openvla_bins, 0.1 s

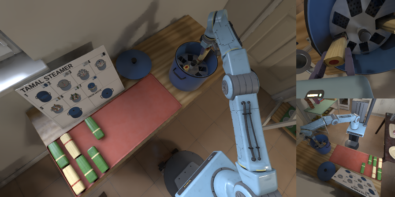R 316 -268 810, 1 43 90, -85 48 -22, 42. Base. Camera 1655, 8 -37 -93

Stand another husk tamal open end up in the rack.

127 129 130 128 128 128 117 128 128 128
